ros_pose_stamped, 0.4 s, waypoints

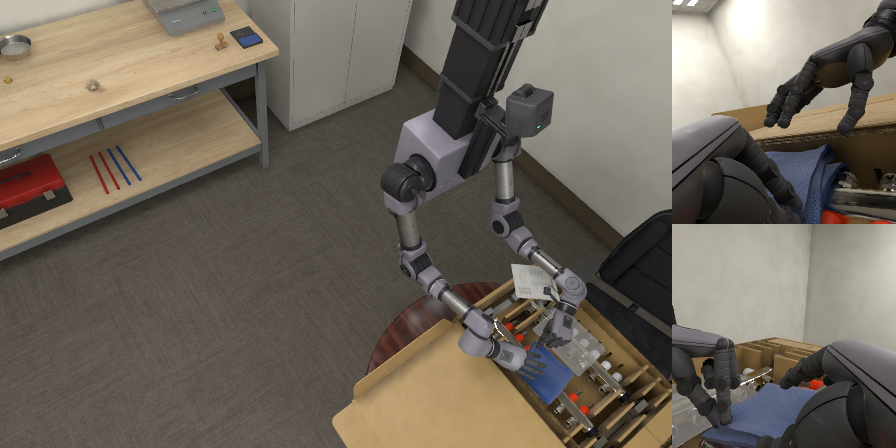R 595 -53 149, 8 66 -74, 89 29 35, 65, tips 21 34 125, 26 102 125, 5 127 121, -19 131 110, -43 116 93. L 611 45 119, 4 -50 -87, -64 65 -40, 0, tips 12 -39 126, 21 -50 126, 5 -45 63, -12 -43 56, -28 -40 51. Base. Camera 689 -1030 1735, -44 38 -82, 57 82 8
right_pose: {position: {x: 0.5948, y: -0.0534, z: 0.1495}, orientation: {x: -0.502, y: -0.787, z: -0.323, w: 0.155}}
right_gripper: {position: 0.0647}
right_thumb: {thumb_x: 0.0213, thumb_y: 0.0343, thumb_z: 0.1251}
right_index: {index_x: 0.0255, index_y: 0.1015, index_z: 0.1254}
right_middle: {middle_x: 0.0050, middle_y: 0.1266, middle_z: 0.1206}
right_ring: {ring_x: -0.0186, ring_y: 0.1310, ring_z: 0.1098}
right_little: {little_x: -0.0428, little_y: 0.1159, little_z: 0.0926}
left_pose: {position: {x: 0.6108, y: 0.0447, z: 0.1185}, orientation: {x: 0.337, y: -0.906, z: 0.248, w: 0.070}}
left_gripper: {position: 0.0000}
left_thumb: {thumb_x: 0.0124, thumb_y: -0.0389, thumb_z: 0.1255}
left_index: {index_x: 0.0207, index_y: -0.0505, index_z: 0.1256}
left_middle: {middle_x: 0.0050, middle_y: -0.0450, middle_z: 0.0625}
left_ring: {ring_x: -0.0117, ring_y: -0.0425, ring_z: 0.0555}
left_little: {little_x: -0.0277, little_y: -0.0401, little_z: 0.0505}
base: {forward: 0.0000, left: 0.0000, turn_left: 0.000}

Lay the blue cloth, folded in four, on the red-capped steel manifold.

right_pose: {position: {x: 0.5947, y: -0.0533, z: 0.1495}, orientation: {x: -0.502, y: -0.787, z: -0.323, w: 0.155}}
right_gripper: {position: 0.0645}
right_thumb: {thumb_x: 0.0214, thumb_y: 0.0342, thumb_z: 0.1251}
right_index: {index_x: 0.0252, index_y: 0.1017, index_z: 0.1254}
right_little: {little_x: -0.0428, little_y: 0.1169, little_z: 0.0916}
left_pose: {position: {x: 0.6073, y: 0.0447, z: 0.1183}, orientation: {x: 0.341, y: -0.907, z: 0.235, w: 0.080}}
left_thumb: {thumb_x: 0.0167, thumb_y: -0.0556, thumb_z: 0.1201}
left_index: {index_x: 0.0199, index_y: -0.0365, index_z: 0.1203}
left_middle: {middle_x: 0.0050, middle_y: -0.0448, middle_z: 0.0631}
left_ring: {ring_x: -0.0115, ring_y: -0.0417, ring_z: 0.0561}
left_little: {little_x: -0.0274, little_y: -0.0398, little_z: 0.0509}
base: {forward: 0.0000, left: -0.0002, turn_left: 0.000}
